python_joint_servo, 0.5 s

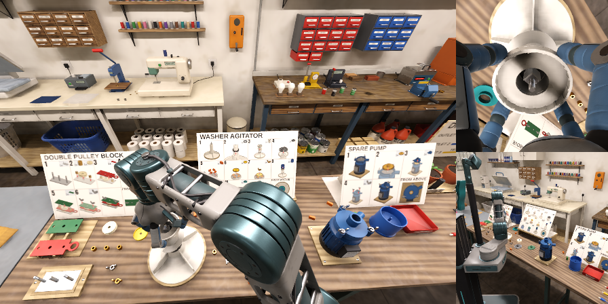R joints -64 -37 22 86 0 73 -39, 57 556 225, 0 0 -100, -77 64 0, 84, tips 0 -50 157, 51 0 157, 0 53 157, -52 0 157. Torso joints 595. Base. Head 45 41. Camera 0 223 775, 53 53 -66, 70 -71 0
arm.servo_j([-1.112, -0.645, 0.377, 1.496, -0.001, 1.269, -0.686])
arm.gripper.move(0.084)
arm.move_thumb(0.000, -0.050, 0.157)
arm.move_index(0.051, 0.000, 0.157)
arm.move_middle(0.000, 0.053, 0.157)
arm.move_ring(-0.052, 0.000, 0.157)
torso.move(0.595)
base.move(0.000, 0.000, 0.000)
head.move(0.781, 0.720)

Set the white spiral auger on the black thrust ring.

arm.servo_j([-1.096, -0.665, 0.403, 1.557, -0.004, 1.183, -0.679])
arm.gripper.move(0.070)
arm.move_thumb(0.000, -0.046, 0.156)
arm.move_index(0.044, 0.001, 0.156)
arm.move_middle(0.000, 0.046, 0.156)
arm.move_ring(-0.045, 0.001, 0.156)
